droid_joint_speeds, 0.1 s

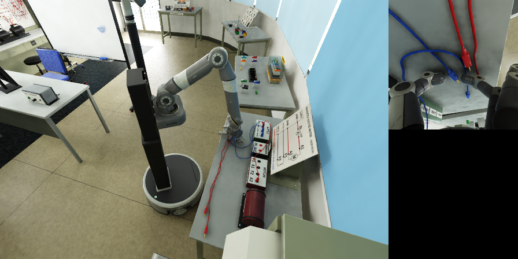R joints 11 48 -19 119 -92 -38 -32, 518 -145 10, 23 24 -94, -56 82 7, 31, tips 0 -28 158, 30 124 158, 0 26 160, -30 124 157. Torso joints 814. Base. Camera -4 -1007 1062, 16 70 -70, 97 -25 -3

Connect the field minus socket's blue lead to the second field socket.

[0.02, 0.07, 0.03, -0.05, 0.05, 0.02, -0.06, 0.79, 0.000, 0.000, 0.000, 0.000, 0.000, 0.000, 0.000, 0.000, 0.000, 0.000, 0.000, 0.000, 0.000, 0.000, 0.000, 0.00]
